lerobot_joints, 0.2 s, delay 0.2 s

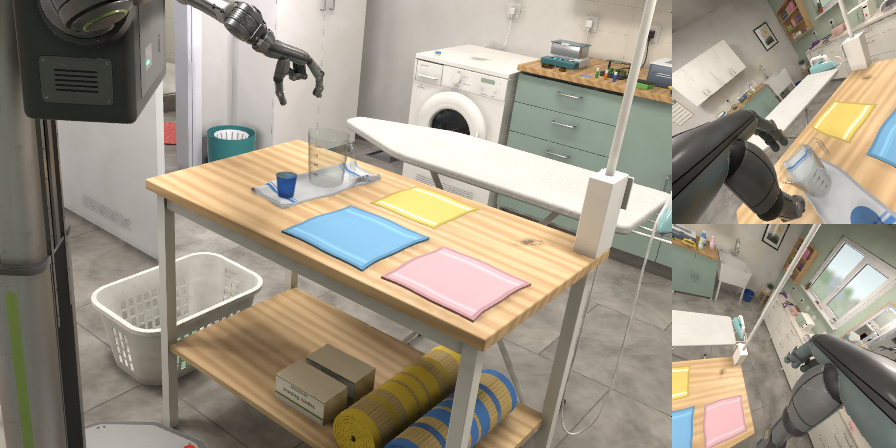R joints 118 4 40 12 -116 29, 708 69 1697, 0 0 -100, 100 0 0, 114, tips 18 -13 147, 25 124 148, 5 125 149, -15 125 145, -33 123 122. L joints -26 85 136 19 -58 81, 435 554 1129, 20 7 -98, -92 -34 -21, 80, tips 17 -7 148, 28 -105 149, 7 -105 149, -12 -48 78, -25 -47 71. Torso joints 928. Camera 369 -1371 1618, 9 91 -41, 100 -7 7
{"right_j1.pos": 117.8, "right_j2.pos": 3.9, "right_j3.pos": 40.0, "right_j4.pos": 12.2, "right_j5.pos": -116.2, "right_j6.pos": 29.3, "right_grip.pos": 100, "right_thumb_x.pos": 17.7, "right_thumb_y.pos": -12.7, "right_thumb_z.pos": 147.0, "right_index_x.pos": 25.1, "right_index_y.pos": 124.1, "right_index_z.pos": 148.4, "right_middle_x.pos": 4.7, "right_middle_y.pos": 124.6, "right_middle_z.pos": 149.1, "right_ring_x.pos": -14.9, "right_ring_y.pos": 125.1, "right_ring_z.pos": 144.7, "right_little_x.pos": -33.4, "right_little_y.pos": 122.9, "right_little_z.pos": 122.4, "left_j1.pos": -25.8, "left_j2.pos": 84.6, "left_j3.pos": 136.2, "left_j4.pos": 18.8, "left_j5.pos": -58.3, "left_j6.pos": 81.2, "left_grip.pos": 70, "left_thumb_x.pos": 17.4, "left_thumb_y.pos": -7.1, "left_thumb_z.pos": 147.5, "left_index_x.pos": 28.4, "left_index_y.pos": -104.6, "left_index_z.pos": 149.0, "left_middle_x.pos": 7.2, "left_middle_y.pos": -104.5, "left_middle_z.pos": 149.1, "left_ring_x.pos": -11.6, "left_ring_y.pos": -48.1, "left_ring_z.pos": 78.5, "left_little_x.pos": -25.0, "left_little_y.pos": -46.8, "left_little_z.pos": 71.1, "t1.pos": 928.4}

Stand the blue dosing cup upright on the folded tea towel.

{"done": true}
